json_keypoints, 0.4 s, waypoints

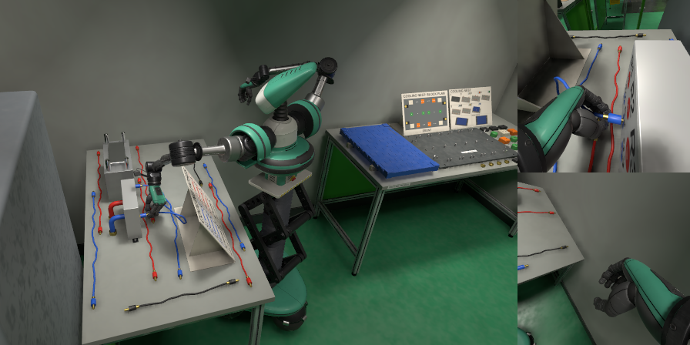R 414 -204 1204, 0 0 -100, 100 0 0, 28, tips 15 25 124, 21 68 125, 4 68 126, -12 69 122, -28 71 109. L 292 564 907, 14 46 -87, 99 -3 14, 0, tips 10 -40 123, 24 -57 127, 6 -51 125, -10 -41 57, -22 -41 51. Base. Camera -908 1312 2093, 51 -65 -56, -75 -65 8
{"right": {"points": [413.6, -203.9, 1324.0, 389.6, -203.7, 1204.0, 437.5, -203.7, 1204.0], "thumb": [15.2, 25.4, 124.5], "index": [21.0, 68.4, 125.4], "middle": [4.1, 68.1, 125.6], "ring": [-12.4, 68.9, 121.7], "little": [-27.9, 71.4, 109.2]}, "left": {"points": [275.6, 508.2, 1011.7, 302.0, 563.7, 908.2, 282.2, 564.2, 905.3], "thumb": [10.1, -40.3, 122.6], "index": [23.6, -56.9, 126.7], "middle": [5.8, -50.6, 124.8], "ring": [-9.6, -41.4, 56.6], "little": [-21.7, -41.1, 51.5]}, "base": [0.0, 0.0, 0.000]}

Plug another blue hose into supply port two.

{"right": {"points": [414.8, -201.1, 1324.0, 390.7, -201.1, 1204.0, 438.4, -201.1, 1203.9], "thumb": [14.6, 25.0, 124.9], "index": [21.0, 67.9, 125.4], "middle": [4.1, 68.3, 125.7], "ring": [-12.5, 68.9, 121.8], "little": [-27.9, 71.2, 109.2]}, "left": {"points": [274.6, 507.0, 1012.1, 301.7, 563.0, 908.9, 281.9, 563.6, 906.0], "thumb": [16.0, -48.3, 119.6], "index": [22.6, -46.9, 122.7], "middle": [5.5, -45.5, 121.9], "ring": [-10.6, -42.6, 55.5], "little": [-21.3, -41.1, 51.5]}, "base": [-0.1, 0.0, 0.000]}
